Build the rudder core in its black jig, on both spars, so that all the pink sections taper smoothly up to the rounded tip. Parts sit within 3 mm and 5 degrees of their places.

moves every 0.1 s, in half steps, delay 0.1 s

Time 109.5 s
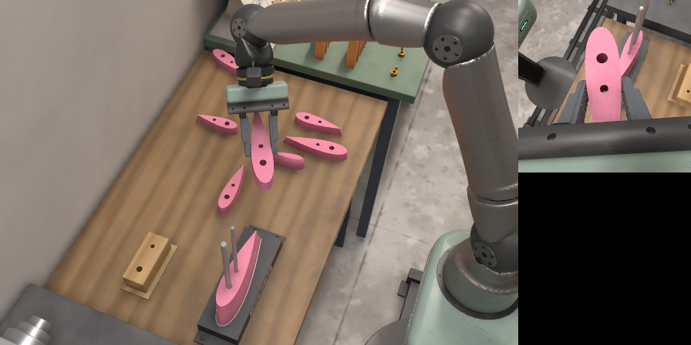C554 R495725419500576435400499499038e569649419

R489496465488534500500e526486487
R488496468488532502500
R488496472490526502500
R489498478492522502500
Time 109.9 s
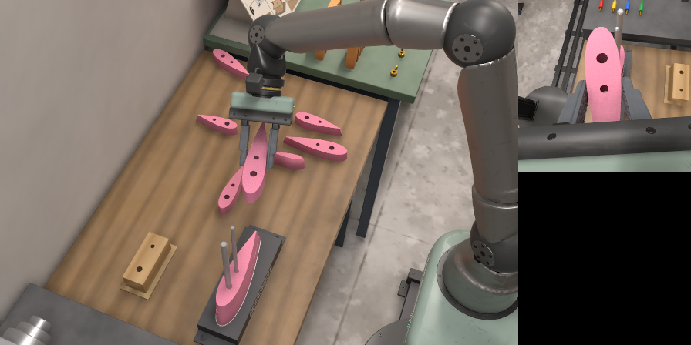C554 R492724412482570431403500524038e574645415

R491498485494516501500
R494498491496510503500
R497500495
R500500498
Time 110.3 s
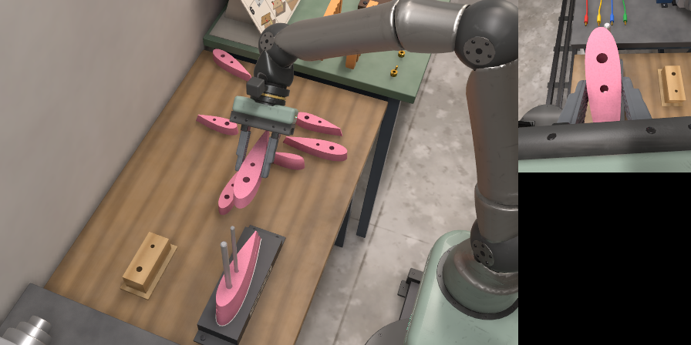C554 R490724409474567430406499534038e575644414

R500500500500500500500
hold
R500500498
R495500487498502500500
R490500471498506500500
R485502456498508500500
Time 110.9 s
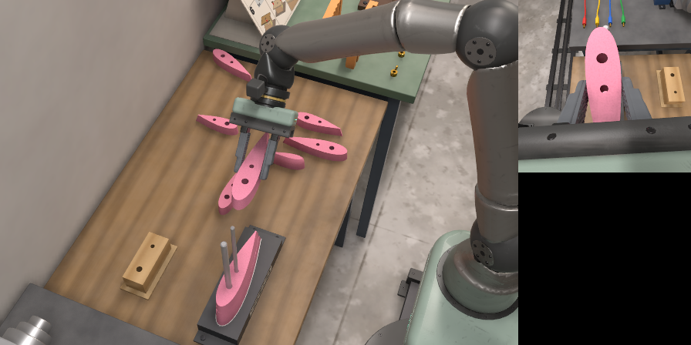C554 R490724407473566430406500535038e575644413

R481504447496510501500
R479508445496508501500
R480508449498506502500
R484508458498504502500
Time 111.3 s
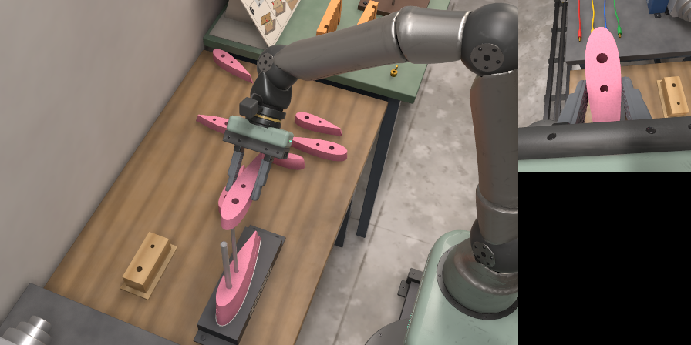C554 R485725396469565430409500541038e575643409

R489508467
R491512475500502500500
R492516479
R493516483
